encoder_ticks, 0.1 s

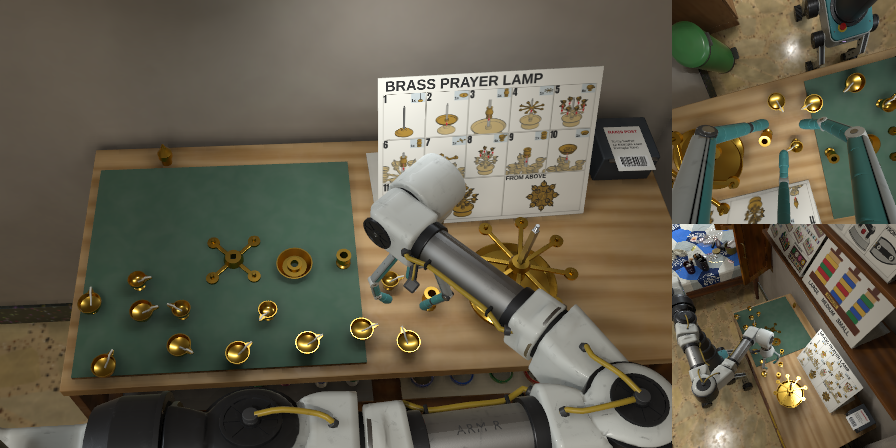R joints 72 93 -77 133 86 -85 -4, 375 -445 132, 0 -1 -100, 71 71 -1, 53, tips 0 -33 199, 28 17 200, -29 16 200. Torso joints 367. Base. Camera -177 -257 1183, 55 -6 -83, -7 -100 3
2870,3110,1174,3565,3021,1078,1997,53,0,-33,199,28,17,200,-29,16,200,367,0,0,2048

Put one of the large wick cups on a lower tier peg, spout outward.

2827,3069,1147,3630,2959,1109,2129,53,0,-33,199,28,17,200,-28,16,200,366,0,0,2048
